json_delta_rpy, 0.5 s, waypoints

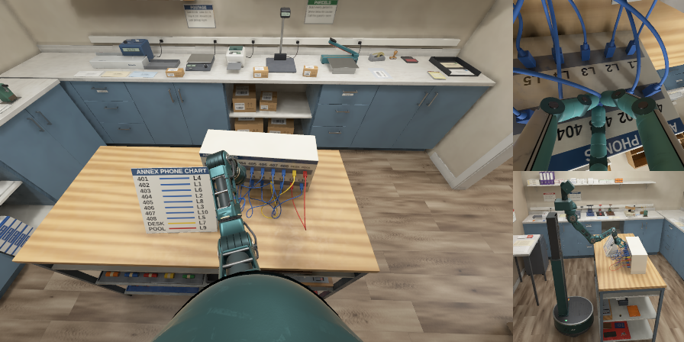R 656 108 164, 67 21 -71, 33 77 54, 6, tips 0 -8 151, 10 6 152, -13 7 152. Base. Head 0 50. Camera 105 0 825, 64 0 -76, 0 -100 0

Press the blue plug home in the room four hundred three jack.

{"arm": {"position": {"x": 11.5, "y": 1.6, "z": -1.4}, "grip": 0.00, "thumb": {"thumb_x": 0.0, "thumb_y": 4.9, "thumb_z": -1.8}, "index": {"index_x": -13.0, "index_y": -7.4, "index_z": -7.4}, "middle": {"middle_x": 0.9, "middle_y": -0.5, "middle_z": -0.2}}, "base": {"forward": -0.1, "left": 0.0, "turn_left": 0.0}}
